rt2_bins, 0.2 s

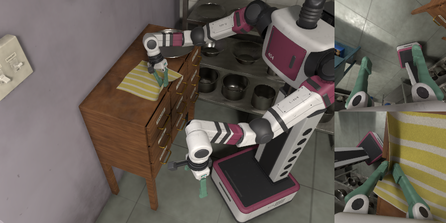R 469 -325 914, -12 34 -93, 59 -73 -34, 9. L 562 212 935, 0 0 -100, 0 -100 0, 100. Camera 813 621 1818, -24 -63 -74, -92 38 -3

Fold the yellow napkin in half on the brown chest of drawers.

0 130 126 127 127 129 128 238 128 128 128 128 128 128 0
